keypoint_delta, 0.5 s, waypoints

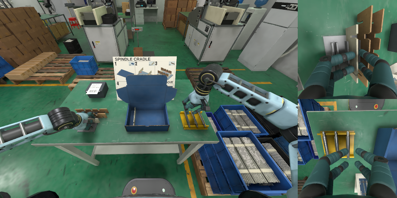R 234 434 325, 0 100 0, -100 0 -1, 16, tips 19 -5 130, 19 27 131, -19 27 131, -19 -5 129. L -356 521 295, -13 89 43, 5 -43 90, 8, tips 19 32 131, 19 9 117, -19 9 117, -19 33 131. Base. Head 0 47. Camera 552, 0 73 68, 100 0 0

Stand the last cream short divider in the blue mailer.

R500500500504500500495500500t500499501i500500500m500500501 L500500500500503493500497507t500488501i500499500m500500500r500494501 B500500500
